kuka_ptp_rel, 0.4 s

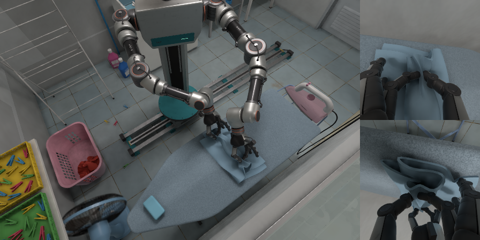R joints 82 -6 -90 53 -125 58 120, 713 152 925, 59 20 -78, -55 81 -21, 0, tips 0 -16 144, 23 81 143, 0 1 139, -23 78 145. L joints 88 23 -103 48 -113 43 -25, 861 247 930, 69 8 -72, 33 -92 21, 1, tips 0 12 143, 23 -78 145, 0 -6 141, -23 -78 145. Torso joints 697. Base. Camera 1125 -37 1913, -48 1 -88, 13 99 -7

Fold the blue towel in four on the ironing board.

L: PTP_REL {A1 -1.42, A2 -2.86, A3 1.85, A4 -7.13, A5 2.91, A6 -1.11, A7 -5.88}
L: GRIP(0.0)
